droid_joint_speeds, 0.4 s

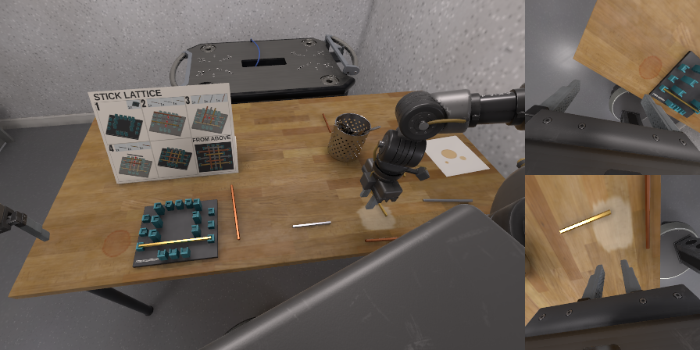R joints 94 79 -119 127 -69 -14 65, 314 -464 81, 0 1 -100, -94 33 0, 30. L joints 96 47 -100 99 -84 3 141, 521 360 175, 0 0 -100, 0 -100 0, 110. Torso joints 735. Base. Head -26 52. Camera 118 -33 664, 55 -27 -79, -44 -90 0

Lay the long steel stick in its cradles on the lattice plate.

[-0.03, 0.63, 0.15, -0.35, -0.06, 0.15, -0.94, 0.73, 0.00, 0.00, 0.00, 0.00, 0.00, 0.00, 0.00, 0.00, -0.001, 0.000, 0.000, 0.000, 0.00, 0.00]
